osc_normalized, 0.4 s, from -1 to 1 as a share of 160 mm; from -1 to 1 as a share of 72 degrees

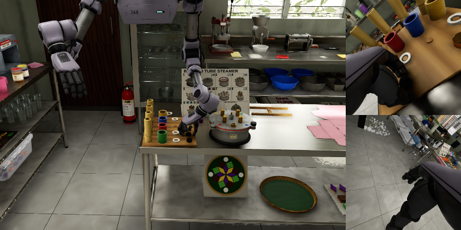R 481 -310 413, 0 0 -100, 82 57 0, 96, tips 15 -12 123, 26 105 124, 5 106 125, -16 106 122, -40 102 103. L 182 191 26, 0 0 -100, 17 99 0, 43, tips 15 -18 124, 23 -76 125, 5 -76 125, -11 -40 66, -27 -38 59. Base. Camera 1582 -103 806, -90 13 -43, 14 99 0

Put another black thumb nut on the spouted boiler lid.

[0.000, 0.000, 0.000, 0.000, 0.000, 0.000, -1.00, 0.000, 0.000, 0.000, 0.000, 0.000, 0.000, 0.000, 0.000, 0.000, 0.000, 0.000, 0.000, 0.000, 0.000, 0.000, -0.006, -0.003, 0.000, 0.000, 0.000, 0.000, 0.46, -0.002, -0.032, 0.000, -0.004, 0.048, 0.000, 0.000, 0.048, 0.000, 0.000, 0.000, 0.000, 0.000, 0.000, 0.000, 0.000, 0.000, 0.000]
